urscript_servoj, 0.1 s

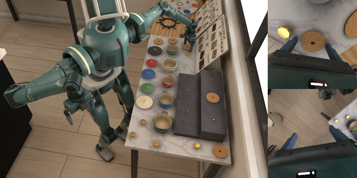R joints 45 94 -13 126 -67 114 -141, 275 -381 350, 0 0 -100, 0 100 0, 110. L joints 103 103 -140 57 110 -57 7, 149 743 13, 0 0 -100, -84 54 0, 98. Torso joints 430. Base. Camera 856 -675 1216, -45 49 -75, 73 68 1
servoj([0.7823, 1.6339, -0.2192, 2.2030, -1.1757, 1.9874, -2.4561]) # right
rq_move(0) # right
servoj([1.8022, 1.7969, -2.4468, 0.9992, 1.9171, -1.0030, 0.1292]) # left
rq_move(28) # left
set_torso([0.430])
set_base([0.000, 0.000, 0.0000])

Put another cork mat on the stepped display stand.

servoj([1.8024, 1.7966, -2.4476, 0.9986, 1.9179, -1.0028, 0.1288]) # left
rq_move(34) # left
set_base([0.000, 0.000, 0.0003])
